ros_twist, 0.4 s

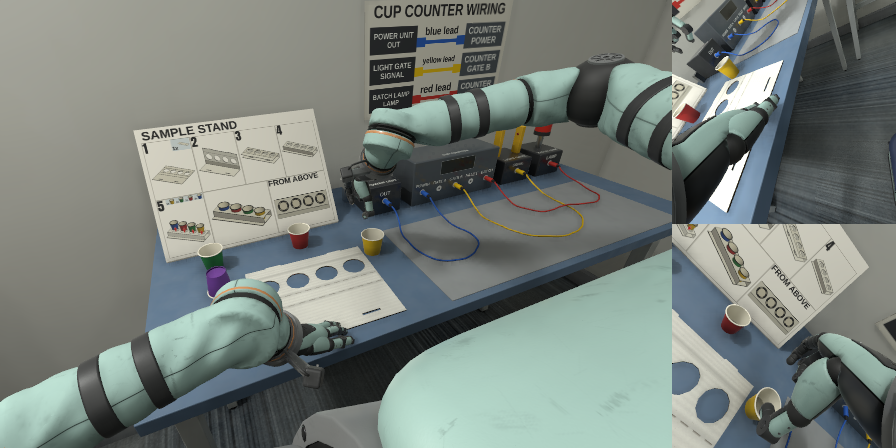R 589 -70 123, 0 0 -100, 100 -3 0, 37, tips 13 6 95, 13 73 96, 5 37 62. L 352 109 -1, -15 -2 -99, -69 72 9, 26, tips 47 -87 62, 22 -120 81, 5 -131 82. Base. Camera 53 185 444, 80 -31 -51, -38 -93 -4

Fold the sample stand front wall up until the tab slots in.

right_twist: {linear: {x: 0.000, y: 0.000, z: 0.000}, angular: {x: 0.00, y: 0.00, z: 0.00}}
right_gripper: {position: 0.037}
right_thumb: {thumb_x: 0.000, thumb_y: 0.000, thumb_z: 0.000}
right_index: {index_x: 0.000, index_y: 0.000, index_z: 0.000}
right_middle: {middle_x: 0.000, middle_y: 0.000, middle_z: 0.000}
left_twist: {linear: {x: -0.003, y: 0.011, z: -0.001}, angular: {x: 0.00, y: 0.00, z: 0.00}}
left_gripper: {position: 0.023}
left_thumb: {thumb_x: 0.000, thumb_y: 0.000, thumb_z: 0.000}
left_index: {index_x: 0.000, index_y: 0.000, index_z: 0.000}
left_middle: {middle_x: -0.003, middle_y: 0.005, middle_z: 0.006}
cmd_vel: {linear: {x: 0.000, y: 0.000}, angular: {z: 0.000}}
